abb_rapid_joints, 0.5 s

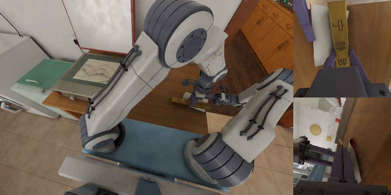R joints 38 72 87 51 103 95, 633 -228 817, -5 100 -1, 20 0 -98, 2. L joints -52 37 97 0 46 -38, 564 -177 827, 0 0 -100, -100 0 0, 35. Torso joints 608. Camera 228 15 1335, 52 12 -85, 22 -98 0
T_ROB_R: MoveAbsJ [38.1,71.7,86.7,51.0,103.5,94.9], vmax, fine, tool0;
T_ROB_R: g_MoveTo 1.7;
T_ROB_L: MoveAbsJ [-51.8,37.1,97.4,0.3,45.5,-38.2], vmax, fine, tool0;
T_ROB_L: g_MoveTo 34.8;
Set_torso [607.7];

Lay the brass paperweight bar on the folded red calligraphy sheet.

T_ROB_R: MoveAbsJ [33.8,74.8,82.3,45.3,106.0,84.3], vmax, fine, tool0;
T_ROB_R: g_MoveTo 0.0;
T_ROB_L: MoveAbsJ [-52.2,37.2,95.7,0.3,47.0,-37.8], vmax, fine, tool0;
T_ROB_L: g_MoveTo 24.7;
